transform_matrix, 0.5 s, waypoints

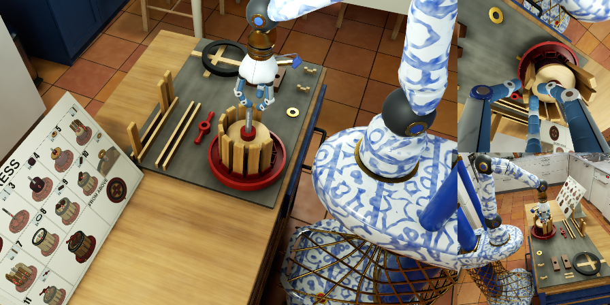R 407 24 185, 1 3 -100, 0 100 3, 26, tips 0 -32 146, 13 8 146, -13 8 147. Base. Camera 205 748 938, 22 -58 -79, -94 -35 0
matrix: -1.000 0.001 0.009 0.407 0.001 0.999 0.034 0.024 -0.009 0.034 -0.999 0.185; gripper: 0.026; thumb: 0.000 -0.032 0.146; index: 0.013 0.008 0.146; middle: -0.013 0.008 0.147
base: 0.000 0.000 0.000

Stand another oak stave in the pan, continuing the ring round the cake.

matrix: -0.818 0.575 0.007 0.518 0.575 0.818 0.022 0.016 0.007 0.022 -1.000 0.212; index: 0.013 0.008 0.147; middle: -0.013 0.007 0.147
